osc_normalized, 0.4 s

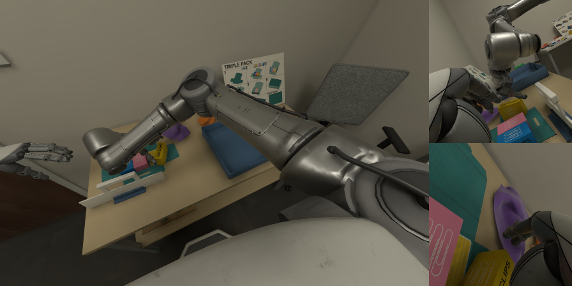R 582 84 61, -15 -45 -88, 95 -30 -1, 104, tips 8 -16 131, 26 125 129, 6 128 133, -11 47 60. L 547 401 152, -12 -50 -86, -10 86 -49, 104, tips 9 10 133, 25 -112 135, 6 -112 136, -11 -113 131. Base. Camera 127 -23 588, 59 -23 -78, -36 -93 0

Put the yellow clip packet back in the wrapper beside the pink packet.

[-0.012, -0.028, -0.077, -0.330, 0.110, 0.002, -1.00, 0.000, 0.000, 0.000, 0.000, 0.000, 0.000, 0.000, 0.000, 0.000, 0.000, 0.000, 0.000, 0.000, 0.000, 0.000, 0.000, 0.000, 0.000, -1.00, 0.000, 0.000, 0.000, 0.000, 0.000, 0.000, 0.000, 0.000, 0.000, 0.000, 0.000, 0.000, 0.000, 0.000, 0.000]
